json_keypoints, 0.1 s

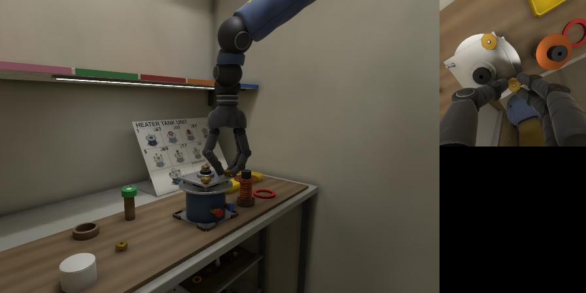R 836 -241 156, 0 0 -100, -52 -86 0, 13, tips 0 -19 176, 15 16 178, -15 17 178. Base. Camera 369 310 344, 66 -73 -17, -74 -67 1
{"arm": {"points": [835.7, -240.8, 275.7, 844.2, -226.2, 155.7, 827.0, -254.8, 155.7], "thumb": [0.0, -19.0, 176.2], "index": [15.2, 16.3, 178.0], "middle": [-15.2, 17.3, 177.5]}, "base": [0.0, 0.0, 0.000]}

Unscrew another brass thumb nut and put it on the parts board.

{"arm": {"points": [833.6, -240.7, 277.1, 834.5, -230.2, 157.2, 832.0, -250.6, 157.1], "thumb": [0.0, -6.7, 171.3], "index": [15.2, 7.4, 174.7], "middle": [-15.2, 9.4, 174.7]}}
